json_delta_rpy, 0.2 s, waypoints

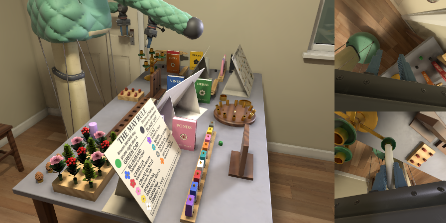R 410 -177 291, -27 7 -96, -26 -97 1, 16. L 525 282 292, 0 0 -100, 89 -45 1, 36. Base. Camera -764 -1639 750, 60 64 -47, 73 -68 0

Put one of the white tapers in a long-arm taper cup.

{"right": {"position": {"x": -11.6, "y": 4.3, "z": -2.0}, "grip": 0.07}, "left": {"position": {"x": 0.0, "y": -0.3, "z": 0.1}, "rotation": {"roll": 0.4, "pitch": 0.1, "yaw": -0.4}}, "base": {"forward": 0.2, "left": 0.1, "turn_left": 0.0}}
